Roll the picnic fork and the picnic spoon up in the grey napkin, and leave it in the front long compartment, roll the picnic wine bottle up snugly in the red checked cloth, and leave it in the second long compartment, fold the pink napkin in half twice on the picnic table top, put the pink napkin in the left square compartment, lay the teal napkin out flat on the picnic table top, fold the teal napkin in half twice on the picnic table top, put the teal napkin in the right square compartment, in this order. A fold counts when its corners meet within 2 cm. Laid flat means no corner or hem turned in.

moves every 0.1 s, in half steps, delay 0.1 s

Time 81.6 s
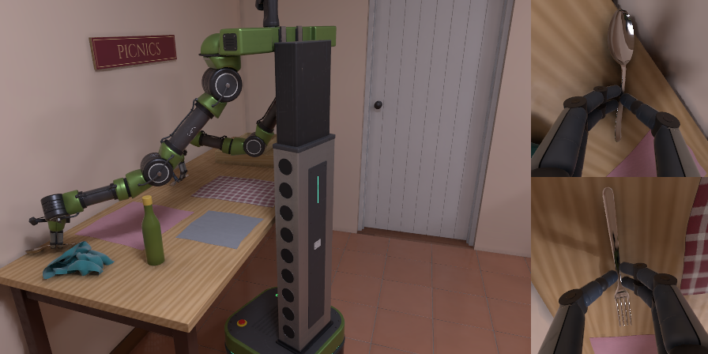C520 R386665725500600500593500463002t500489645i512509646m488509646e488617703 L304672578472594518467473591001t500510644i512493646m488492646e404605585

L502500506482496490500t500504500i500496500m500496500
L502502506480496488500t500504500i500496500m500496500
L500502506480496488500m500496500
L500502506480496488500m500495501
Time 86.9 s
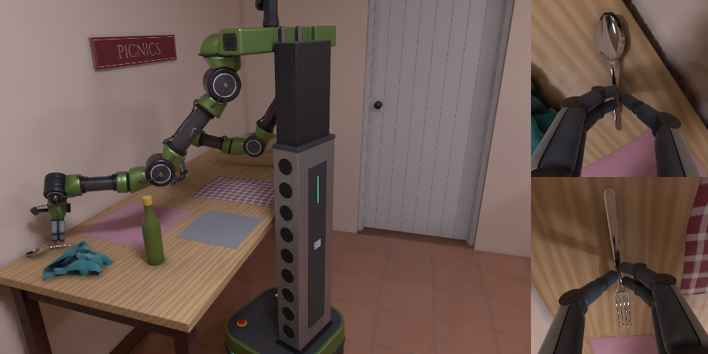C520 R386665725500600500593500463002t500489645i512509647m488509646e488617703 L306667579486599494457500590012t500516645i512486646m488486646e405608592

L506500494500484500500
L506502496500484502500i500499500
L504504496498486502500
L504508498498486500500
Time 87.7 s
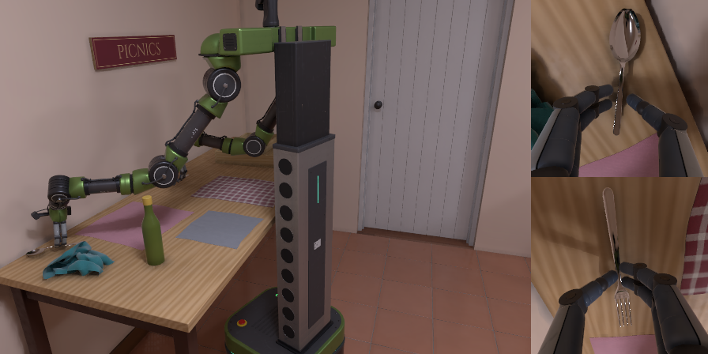C520 R386665725500600500593500463002t500489645i512509646m488509646e488617703 L307671577487599491445500583018t500518645i512483646m488483646e407610593

L504506500
hold
hold
hold
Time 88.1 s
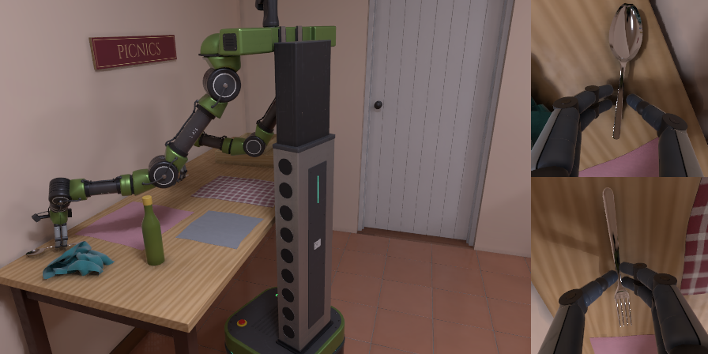C520 R386665725500600500593500463002t500489645i512509646m488509646e488617703 L307672577487599491445500583018t500518645i512483646m488483646e407610593

Lt500499500i500501500m500501500
Lt500496500i500505500m500504500
hold
Lt500496500i500505500m500504500
Lt500496500i500505500m500505500
Lt500496500i500505500
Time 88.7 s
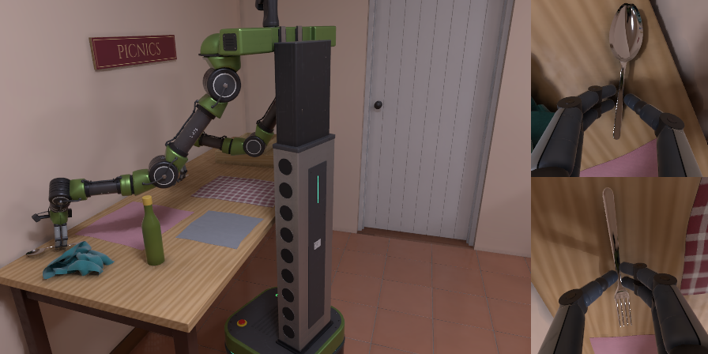C520 R386665725500600500593500463002t500489645i512509646m488509646e488617703 L307672577487599491445500583010t500514645i512488647m488487646e407610593

Lt500496500i500505500m500505500
Lt500501500i500501500m500505500
Lt500498499i500502499m500501499
Lt500497499m500501499
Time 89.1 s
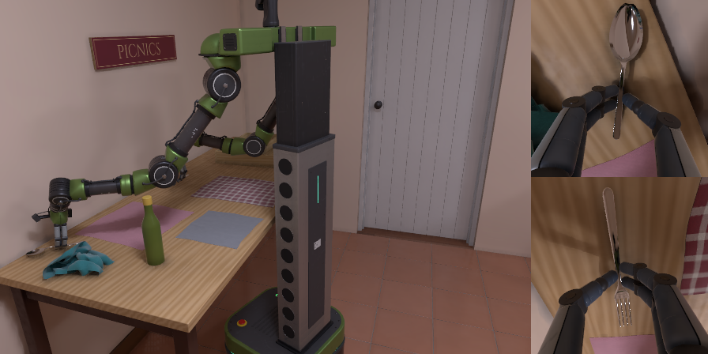C520 R386665725500600500593500463002t500489645i512509646m488509646e488617703 L307672577487599491445500583006t500513646i512491647m488491647e407610593

Lt500495499i500503499m500501499
hold
Lm500502499
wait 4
L502498500
hold
hold
L502498500500494500500
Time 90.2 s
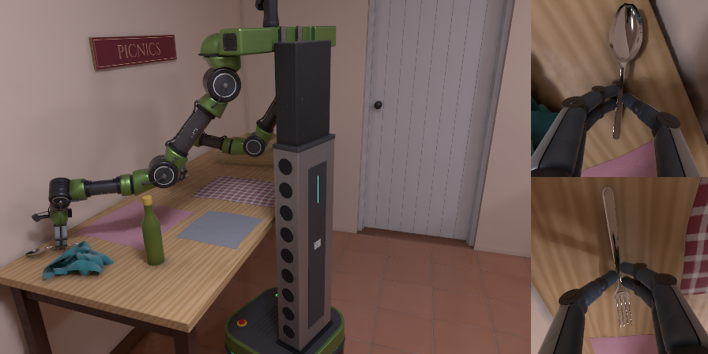C520 R386665725500600500593500463002t500489645i512509646m488509646e488617703 L307672577487599491445500583005t500512646i512491647m488490646e407610593

L502498500500488500500
L502498502500482500500
L504498504500476500500
L504498504500472500500
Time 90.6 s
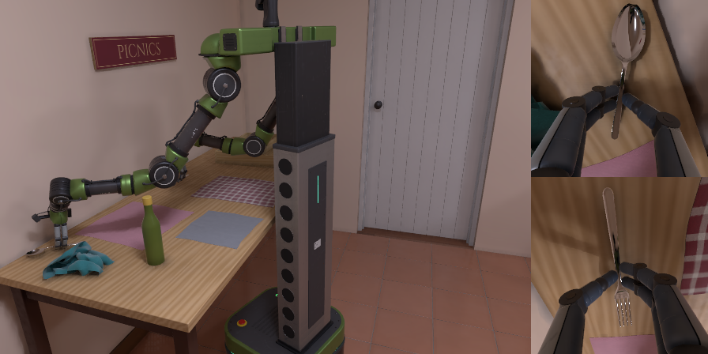C520 R386665725500600500593500463002t500489645i512509646m488509646e488617703 L307672577488599490439500579005t500512646i512491647m488489647e408611593

L506500504500470500500
L504498504500470500500
L504498504500468502500
L504500504500468500500
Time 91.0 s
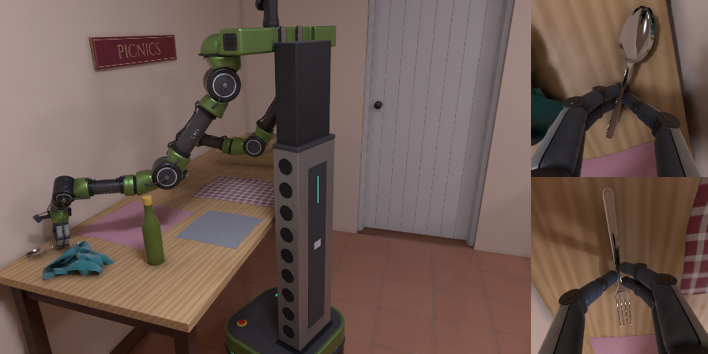C520 R386665725500600500593500463002t500489645i512509646m488509646e488617703 L307672578490599489426500568005t500512646i512492647m488488647e410613595

L504500502500468500500
L502500502500470500500
L502500504500470500500i500500499
L504502504500470500500
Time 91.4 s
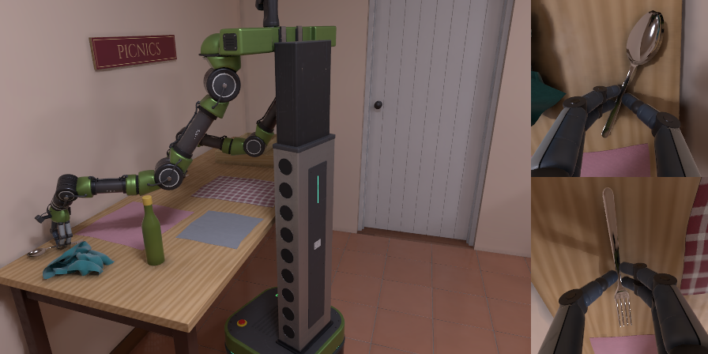C520 R386665725500600500593500463002t500489645i512509646m488509646e487617703 L307672578492599487415500553005t500512646i512493646m488487647e411614597

L504502502500470500500t500497499i500501500
L504502502500474500500
L504502502500478500500
hold
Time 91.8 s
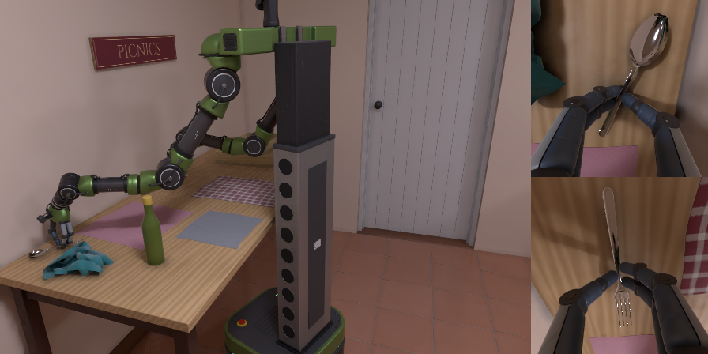C520 R386665725500600500593500463002t500489645i512509646m488509646e487617703 L307672579494599486408500539005t500512646i512493646m488486647e412614598

L504502500
hold
hold
L504500500t500498499m500505499
L504496500t500499500m500502500
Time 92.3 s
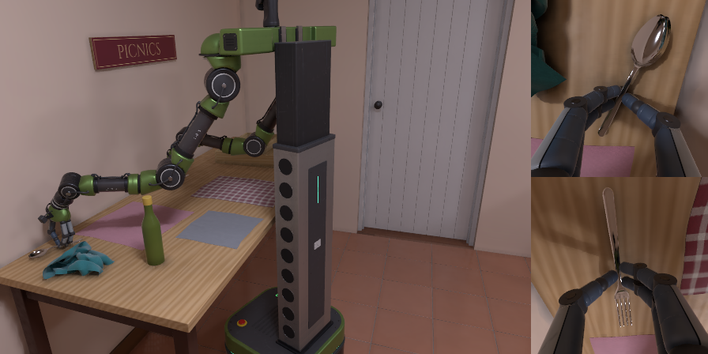C520 R386665725500600500593500463002t500489645i512509646m488509646e487617703 L307672579495599486406500535005t500512646i512493646m488486647e412614599

L504492500502500500500t500501500i500499500m500499500
L504486498504500500500t500502500i500497500m500498500
L504482498504500498500t500503500i500496500m500496500
L502480496504500498500t500505500i500495500m500495500
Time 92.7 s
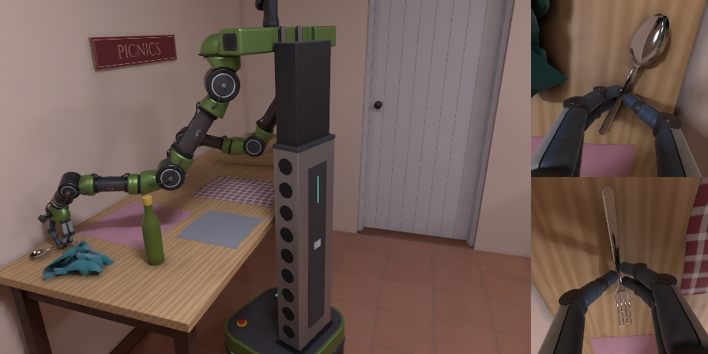C520 R386665725500600500593500463002t500489645i512509646m488509646e487617703 L308671578495599487406500535009t500514646i512491646m488484648e412614598

L502480496504500498500t500511500i500485500m500489499
L500482494506500498500t500518500i500478501m500483499
L498482488506500498500t500519499i500477500m500483499
L496484480508500498500i500484500m500489499
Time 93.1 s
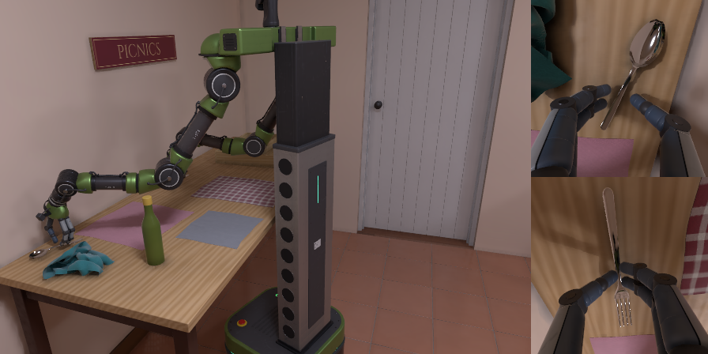C520 R386665725500600500593500463002t500489645i512509646m488509646e488617703 L307668578497599490406500535042t500530646i512473647m488469647e410613597

L490482468510500498500t500507500m500495500
L485482456512500496500t500502500
L483486448512500496500
L483488448510500496500
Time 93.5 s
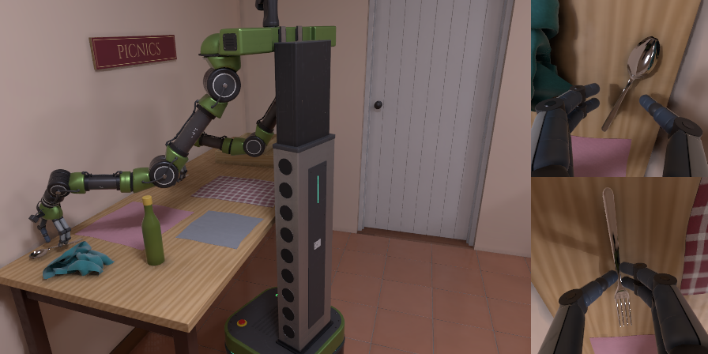C520 R386665725500600500593500463002t500489645i512509646m488509646e488617703 L305666571499600496406500535055t500537645i512465646m488464647e405609592

L485492452508500498500
L490496460
L492502466
L494508472
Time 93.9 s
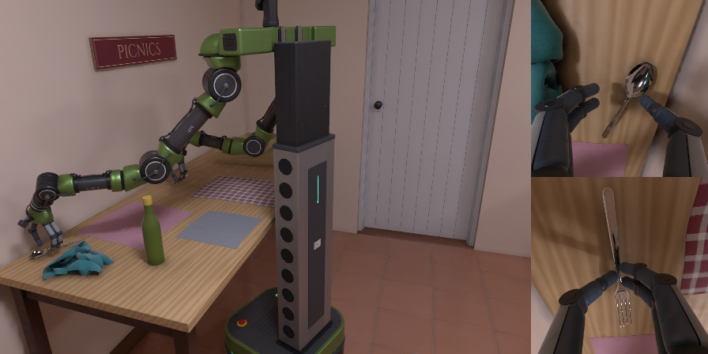C520 R386665725500600500593500463002t500489645i512509646m488509646e488617703 L302666564500600500406500535055t500537645i512464646m488464647e401603587

L494508478
L498508484
L498504492
hold
